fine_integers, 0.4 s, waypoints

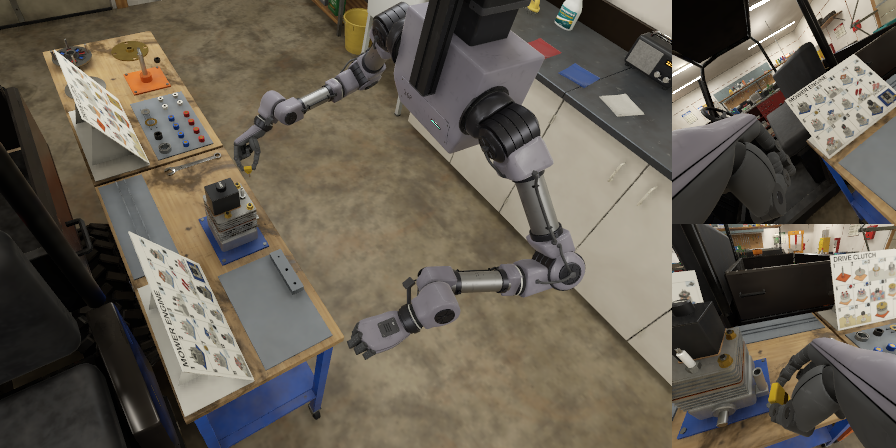R 421 -373 141, 17 58 -80, 88 -46 -14, 10, tips 16 29 123, 22 63 125, 5 45 63, -12 43 55, -28 40 51. L 435 359 246, 32 -14 -94, -94 9 -34, 0, tips 21 -44 80, 20 -47 125, 5 -44 74, -11 -40 66, -27 -37 60. Base. Camera 766 691 1256, -35 -51 -78, -88 47 9
42137,-37253,14066,-22738,-13104,-6380,1026,1565,2887,12347,2193,6348,12506,500,4479,6263,-1183,4341,5532,-2769,3987,5069,43530,35866,24562,-19593,22076,-4897,0,2111,-4426,8028,2042,-4740,12462,500,-4352,7407,-1132,-4024,6610,-2695,-3720,5987,0,0,0

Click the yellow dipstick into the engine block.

45915,-35469,17130,-20897,-11769,-8469,0,1773,4586,11844,2092,4726,11931,500,4481,6255,-1161,4280,5558,-2717,3872,5205,43545,35882,24575,-19620,22032,-4902,0,2113,-4477,8068,2050,-4732,12497,500,-4352,7396,-1130,-4024,6601,-2704,-3718,5979,6,-15,-10
